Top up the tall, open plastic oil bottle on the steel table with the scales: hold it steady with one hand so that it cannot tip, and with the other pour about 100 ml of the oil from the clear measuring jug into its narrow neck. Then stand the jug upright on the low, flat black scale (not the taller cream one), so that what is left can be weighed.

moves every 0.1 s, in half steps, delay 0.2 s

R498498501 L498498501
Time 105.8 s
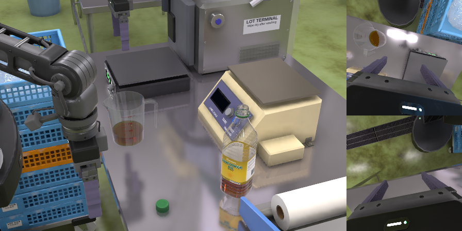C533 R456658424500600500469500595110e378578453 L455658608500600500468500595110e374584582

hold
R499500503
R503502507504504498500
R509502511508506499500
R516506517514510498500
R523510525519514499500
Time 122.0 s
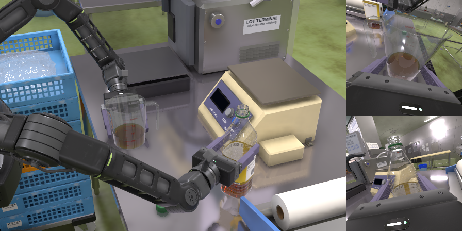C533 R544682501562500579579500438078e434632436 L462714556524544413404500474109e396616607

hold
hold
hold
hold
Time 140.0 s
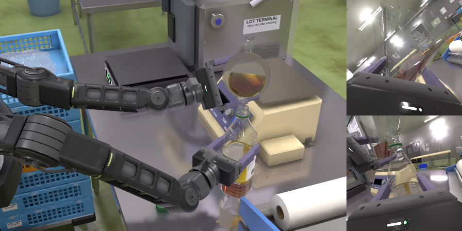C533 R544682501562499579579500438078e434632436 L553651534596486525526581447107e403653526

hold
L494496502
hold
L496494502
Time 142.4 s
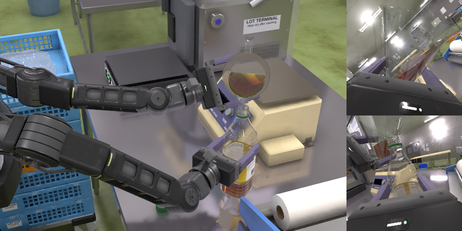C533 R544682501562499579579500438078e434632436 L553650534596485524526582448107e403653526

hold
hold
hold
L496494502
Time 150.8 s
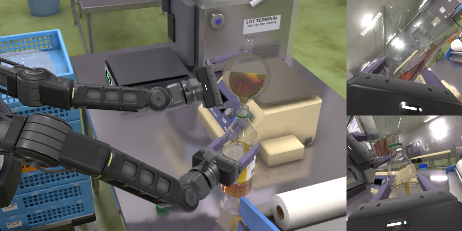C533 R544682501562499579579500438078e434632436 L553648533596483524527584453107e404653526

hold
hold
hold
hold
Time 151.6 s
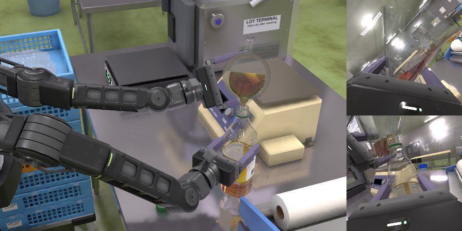C533 R544682501562499579579500438078e434632436 L553648533596483524527584453107e404653526

hold
hold
hold
hold
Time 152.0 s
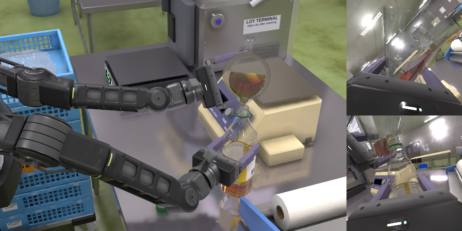C533 R544682501562499579579500438078e434632436 L553648533596483524527584453107e404653526

hold
hold
hold
hold
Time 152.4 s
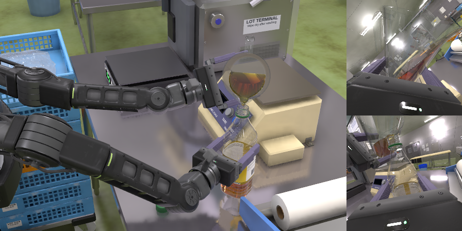C533 R544682501562499579579500438078e434632436 L553648533596483524527584453107e404653526

hold
hold
L494494502
hold
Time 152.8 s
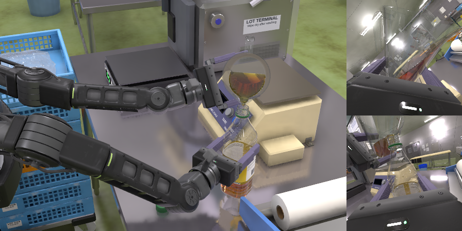C533 R544682501562499579579500438078e434632436 L553648533596483524527584453107e404653526

L496496502502500499500
L496496502
hold
hold
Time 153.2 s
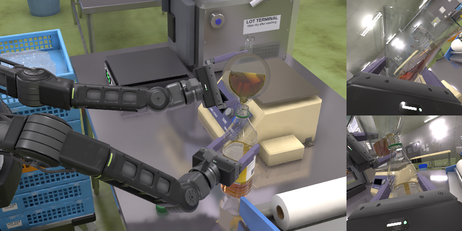C533 R544682501562499579579500438078e434632436 L553648533596482524527584454107e403653526

L496496502
hold
L496494502
hold
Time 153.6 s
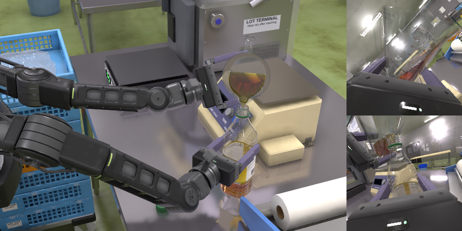C533 R544682501562499579579500438078e434632436 L553648533596482524527584454107e403653526

hold
L497496503502500499500
hold
L494496502
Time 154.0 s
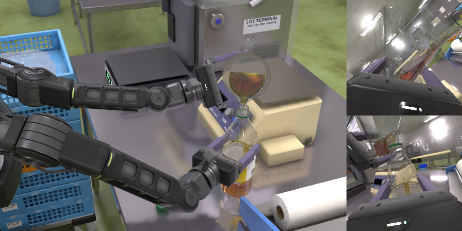C533 R544682501562499579579500438078e434632436 L553648533596482523527585454107e404653526

hold
hold
L496494502
hold
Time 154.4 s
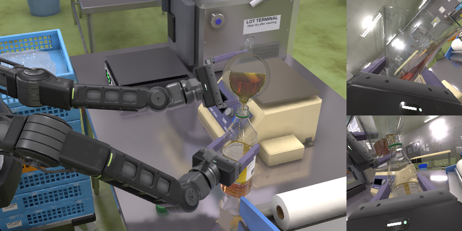C533 R544682501562499579579500438078e434632436 L553648533596482523527585455107e403653526

hold
hold
L496496502502500499500
hold
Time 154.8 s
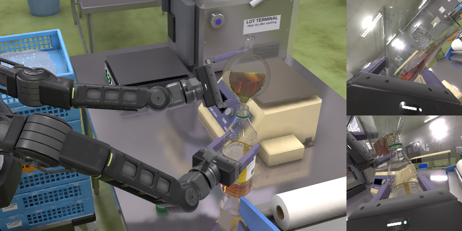C533 R544682501562499579579500438078e434632436 L553647533596482523527585455107e404653526

hold
hold
hold
L495494504
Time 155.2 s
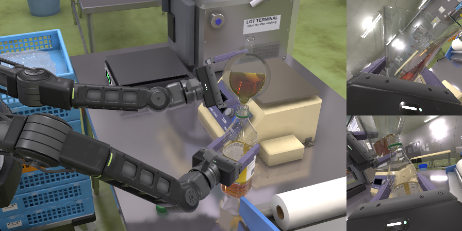C533 R544682501562499579579500438078e434632436 L553647533596482523527585456107e404653526

hold
hold
L496496500501500497500
hold
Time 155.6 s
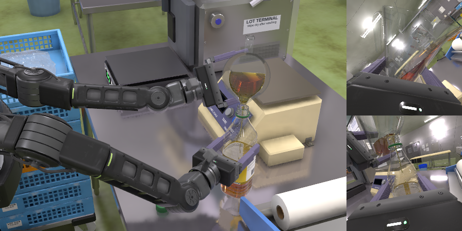C533 R544682501562499579579500438078e434632436 L553647533596482523527585456107e403653526

hold
hold
hold
L497494503500500500500
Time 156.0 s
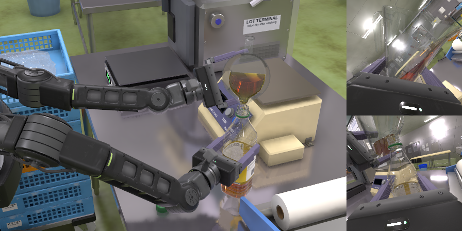C533 R544682501562499579579500438078e434632436 L553647533595480523528586456107e404654526

hold
hold
hold
L494496502500500500500
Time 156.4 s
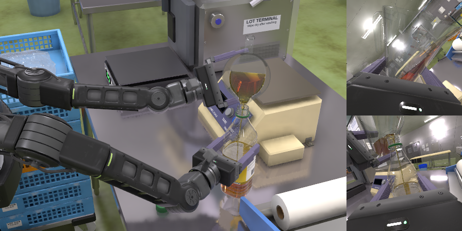C533 R544682501562499579579500438078e434632436 L553647533595481523528586457107e404654527

hold
L496494500
hold
hold
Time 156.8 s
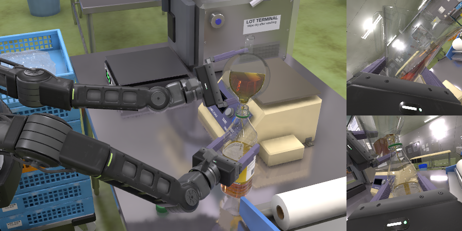C533 R544682501562499579579500438078e434632436 L553647533595481523528586457107e404654526

L497496503502500499500
hold
L494496502
hold
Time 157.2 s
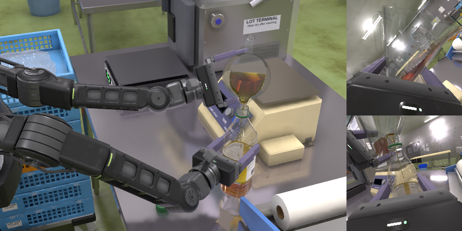C533 R544682501562499579579500438078e434632436 L553647533595480523528586458107e404653527

hold
hold
hold
hold
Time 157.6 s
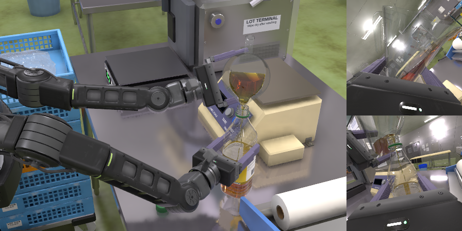C533 R544682501562499579579500438078e434632436 L553646533595480523528586458107e403654526

hold
hold
hold
hold
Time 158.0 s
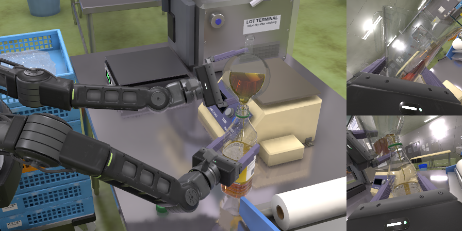C533 R544682501562499579579500438078e434632436 L553646533595480523528586458107e403654526

hold
hold
hold
hold
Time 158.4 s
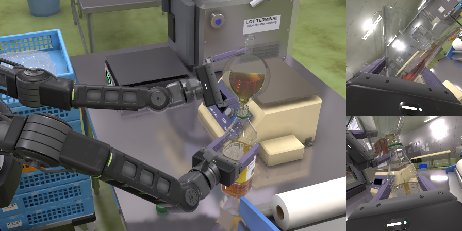C533 R544682501562499579579500438078e434632436 L553646533595480523528586458107e403654526

hold
hold
hold
hold
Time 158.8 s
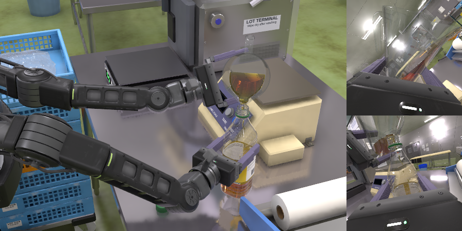C533 R544682501562499579579500438078e434632436 L553646533595480523528586458107e403654526

hold
hold
hold
hold
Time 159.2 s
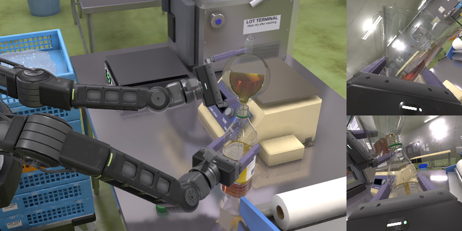C533 R544682501562499579579500438078e434632436 L553646533595480523528586458107e403654526

hold
hold
hold
hold
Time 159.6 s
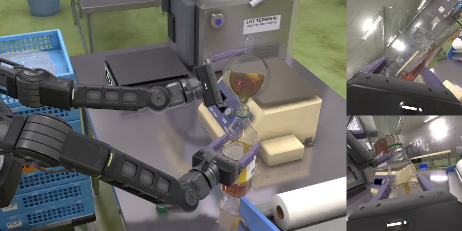C533 R544682501562499579579500438078e434632436 L553646533595480523528586458107e403654526

hold
hold
hold
hold
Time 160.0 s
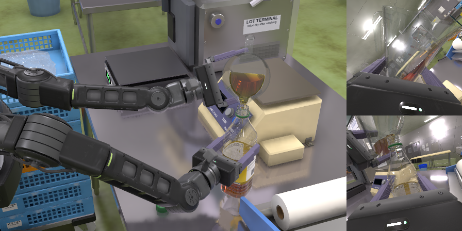C533 R544682501562499579579500438078e434632436 L553646533595480523528586458107e403654526

hold
hold
hold
hold
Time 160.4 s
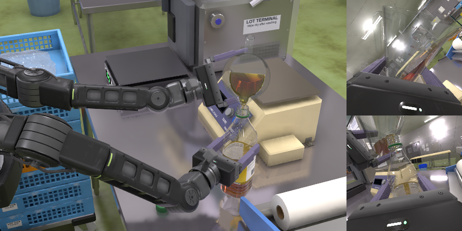C533 R544682501562499579579500438078e434632436 L553646533595480523528586458107e403654526

hold
hold
hold
hold
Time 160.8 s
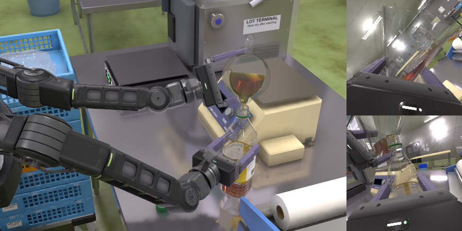C533 R544682501562499579579500438078e434632436 L553646533595480523528586458107e403654526

hold
hold
hold
hold
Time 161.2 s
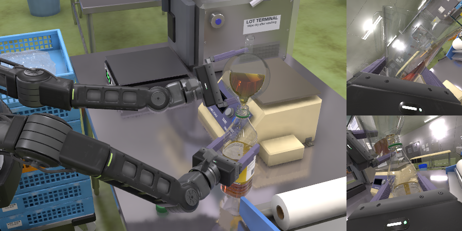C533 R544682501562499579579500438078e434632436 L553646533595480523528586458107e403654526

hold
hold
hold
hold
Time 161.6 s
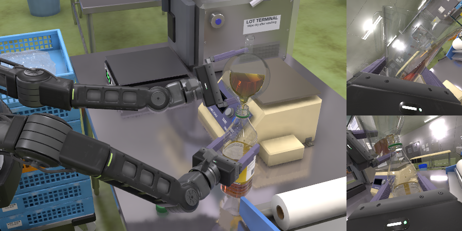C533 R544682501562499579579500438078e434632436 L553646533595480523528586458107e403654526

hold
hold
hold
hold
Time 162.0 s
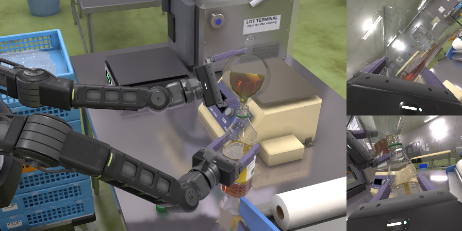C533 R544682501562499579579500438078e434632436 L553646533595480523528586458107e403654526

hold
hold
hold
hold
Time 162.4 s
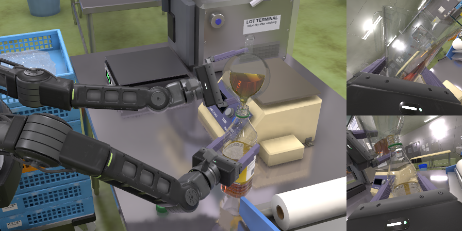C533 R544682501562499579579500438078e434632436 L553646533595480523528586458107e403654526

hold
L496494502
hold
hold
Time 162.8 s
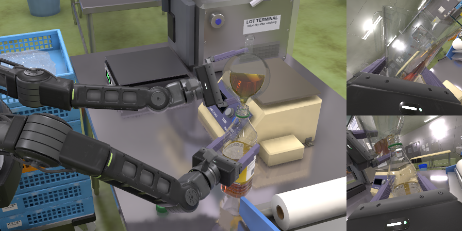C533 R544682501562499579579500438078e434632436 L553646533595480523528586458107e403654526

hold
L496496502502500499500
L496494502
hold
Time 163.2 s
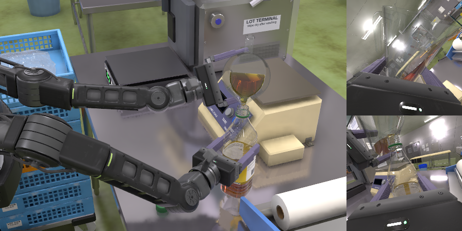C533 R544682501562499579579500438078e434632436 L553646533595480523528587458107e404653526

hold
hold
hold
L497494503
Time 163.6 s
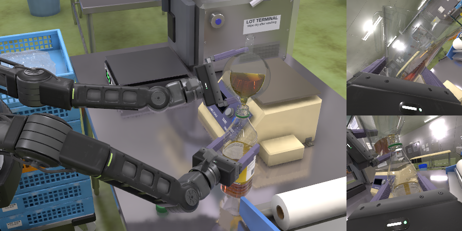C533 R544682501562499579579500438078e434632436 L553646533595480522528587459107e404653526

hold
L496496502
L496496502501500497500
hold
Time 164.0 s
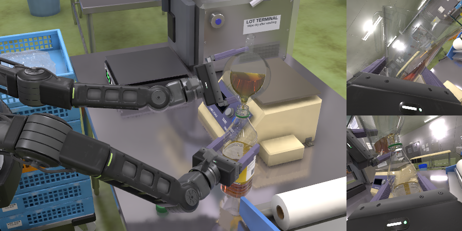C533 R544682501562499579579500438078e434632436 L553646533595480522528587459107e404653527

hold
hold
hold
L494496502500500500500
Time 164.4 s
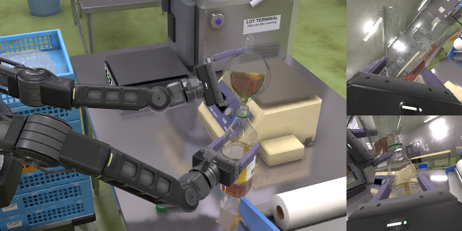C533 R544682501562499579579500438078e434632436 L553645533595479522529587460107e404654527

hold
L496496502
hold
hold
